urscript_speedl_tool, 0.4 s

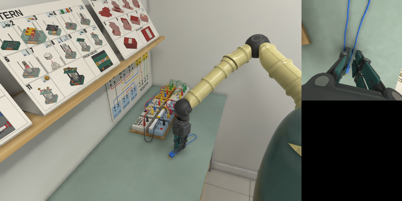R 109 793 862, -6 100 -6, 67 0 -75, 14. Base. Camera 1647, -3 51 86, 100 6 0

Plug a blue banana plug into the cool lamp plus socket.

speedl(in_tool([0.002, 0.000, 0.026, 0.00, 0.00, -0.02]), a=5)
rq_move(223)
set_base([0.000, 0.000, 0.000])
